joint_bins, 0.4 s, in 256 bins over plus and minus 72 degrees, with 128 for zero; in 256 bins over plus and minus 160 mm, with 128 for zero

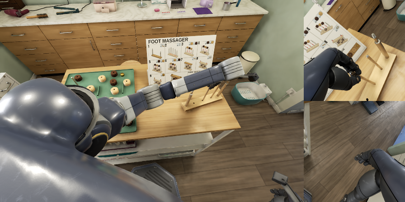R joints 35 -11 0 136 0 -100 0, 276 -330 938, -17 12 -98, 80 -56 -21, 96, tips 15 -12 123, 21 106 124, 4 106 125, -13 107 122, -28 104 102. L joints -4 59 -45 65 7 -92 59, 624 14 1007, 0 0 -100, -95 -32 0, 0, tips 15 -40 124, 24 -53 126, 6 -55 126, -10 -41 62, -22 -40 56. Torso joints 647. Base. Head 33 56. Camera 93 38 1497, 47 31 -83, 55 -83 0

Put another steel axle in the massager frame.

128 128 128 128 128 128 128 255 128 128 128 128 128 128 128 128 128 128 128 128 128 128 128 128 125 127 128 127 131 129 1 128 128 128 128 128 128 128 128 128 128 128 128 128 128 128 128 128 128 128 128 128
